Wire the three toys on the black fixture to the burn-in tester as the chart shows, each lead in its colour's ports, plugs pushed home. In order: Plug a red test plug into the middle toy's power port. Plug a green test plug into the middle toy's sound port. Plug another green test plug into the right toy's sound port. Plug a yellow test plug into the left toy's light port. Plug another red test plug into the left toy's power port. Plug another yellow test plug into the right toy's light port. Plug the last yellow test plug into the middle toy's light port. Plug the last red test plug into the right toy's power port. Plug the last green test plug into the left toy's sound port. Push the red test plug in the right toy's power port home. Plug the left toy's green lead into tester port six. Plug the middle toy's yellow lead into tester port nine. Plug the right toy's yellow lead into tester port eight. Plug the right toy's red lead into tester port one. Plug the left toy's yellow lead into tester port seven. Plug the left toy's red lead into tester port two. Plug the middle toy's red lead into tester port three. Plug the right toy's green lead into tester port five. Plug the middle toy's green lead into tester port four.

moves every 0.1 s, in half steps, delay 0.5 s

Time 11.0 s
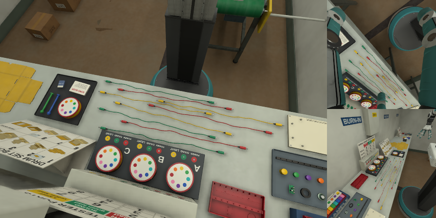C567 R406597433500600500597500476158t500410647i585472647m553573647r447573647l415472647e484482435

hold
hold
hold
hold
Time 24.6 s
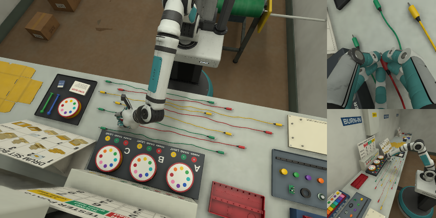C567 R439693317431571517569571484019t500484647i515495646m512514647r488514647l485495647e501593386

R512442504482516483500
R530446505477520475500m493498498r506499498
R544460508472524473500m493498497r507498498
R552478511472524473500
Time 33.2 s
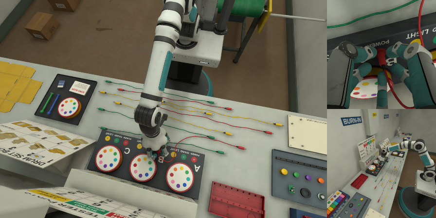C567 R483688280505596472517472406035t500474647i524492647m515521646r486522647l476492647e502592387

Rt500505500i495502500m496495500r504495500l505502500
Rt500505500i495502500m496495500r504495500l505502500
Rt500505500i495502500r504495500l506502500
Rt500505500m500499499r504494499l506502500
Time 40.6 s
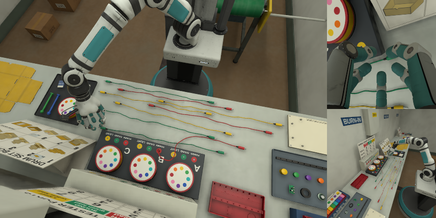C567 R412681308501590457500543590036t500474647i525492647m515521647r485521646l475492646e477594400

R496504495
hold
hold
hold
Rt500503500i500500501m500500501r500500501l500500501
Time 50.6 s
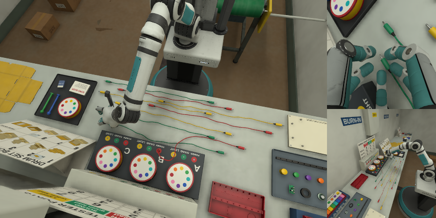C567 R419691321435572524564569466032t500472646i521493645m513518645r487518645l479493645e492597384

hold
hold
R498506496
hold
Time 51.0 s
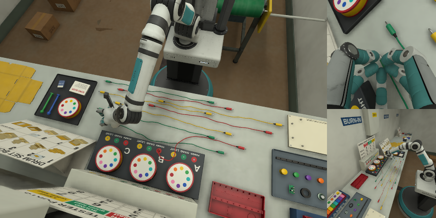C567 R419692321433571524566571476020t500478645i516495643m510513643r490514643l484495643e492597384

hold
R497504499
hold
R494506496
R488512492502496499500
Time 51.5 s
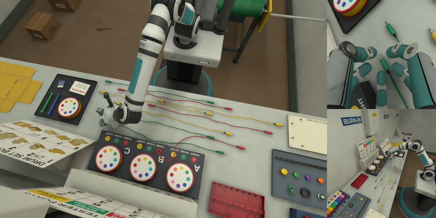C567 R419692321433571524566571476035t500474646i525492647m515521647r485521647l476492647e492597384

R485520489502494499500
R487526488
R490528491
R494524496
R497518497
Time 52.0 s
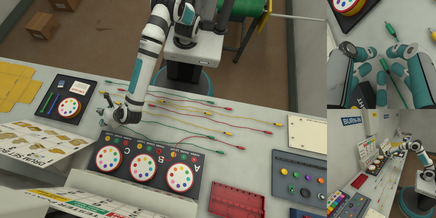C567 R419693321433571524566571476035t500474646i525492647m515521647r485521647l476492647e492598383

hold
Rm500501500r499501500
Rm500502500
Rr499502501
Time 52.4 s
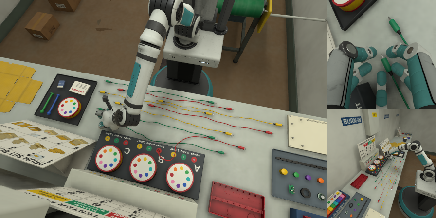C567 R416697319433571523567571478035t500474646i525492647m515521647r485521647l476492647e491600381

R497508499t500502500i497501500m498499500r501499501l503501500
R497510499t500506500i495501500m497498501r502498501l505502500
R497514499t500505500m497498501r503498501l505502500
R497514499t500505500i495501500m497498501r503497501l506502500
R498514501t500505500i495502500m497498501r503498501l505502500
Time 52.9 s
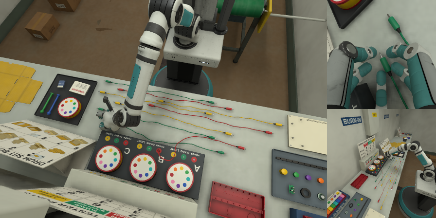C567 R416699319433571522567571478034t500474646i525492647m515519646r485519646l476492647e490601380

Rt500501500i497501499m498500500r502500500l503501499
R496508500t500505498i492503496m495497497r506497497l508502496
R496498500t500508496i488504494m492493495r509493494l512504493
R496484500t500510495i487504493m490491494r510491493l513504493
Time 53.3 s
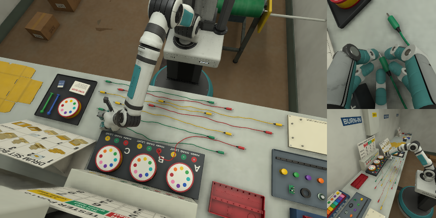C567 R416699319433571522567571478024t500479646i521493647m513515646r487515646l480494647e490601380

R497470499i491503495
R497470497t500504498l506502497
R497480497i495502497
R497492497t500504498
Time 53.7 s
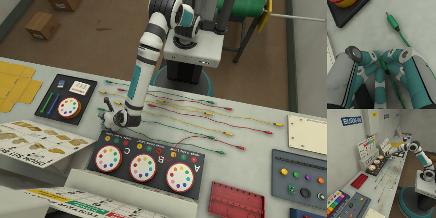C567 R416700319433571522567571478016t500484646i514495645m512512645r488511645l486496645e490601380

hold
hold
R498478496494504496500t500504498
R503452497486510493500i496502498r509494495
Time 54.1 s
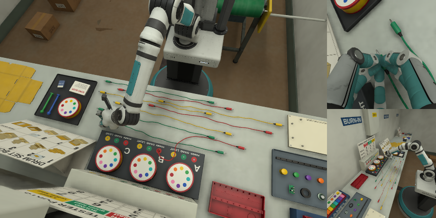C567 R416694319433571522567571478011t500488644i508497642m511509645r489509645l492497642e491599382

R519444503478520489500t500496503i507498504m499504502r501504502l492498504
R536454509472528485500m499505502r502505502
R548466513469530482500m498505502r502505502
R556476516466530481500i503499502m497504501r504503501l497499502
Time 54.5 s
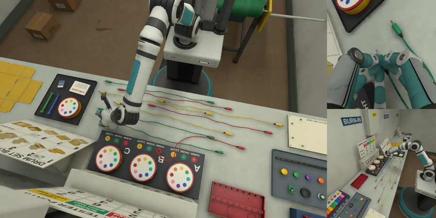C567 R416692319433571522567570478011t500488644i508497642m511509645r489509645l492497642e491599383

R562484516466530481500m496502500r504502500
R566490519468530480500r505501499
R566494519468530480500m496500499r505500499
R566494519469530482500m495499498r505499498
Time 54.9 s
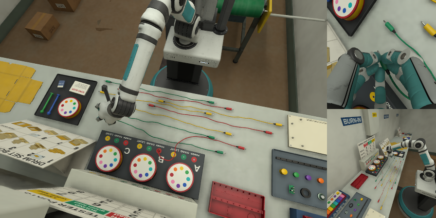C567 R423681321443580518567558455017t500485646i513496645m512513647r488513647l486496645e494593390

R566496514468530480500r505498498
R564498509466530481500m494498498r506498498
R561498501466530481500m494498498r506497498
R559496491466530481500m494498497r506497497
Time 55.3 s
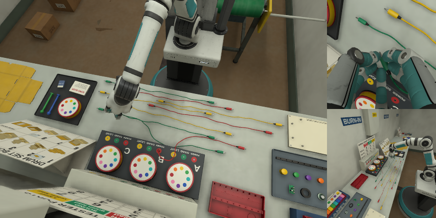C567 R435677324456589509562538431020t500484647i515495647m512515648r488516648l485495647e499585401

R554496480468530480500m494497497
R549500467468530480500m493497497r507497497
R543502452466530481500r507498497
R535504438467530483500
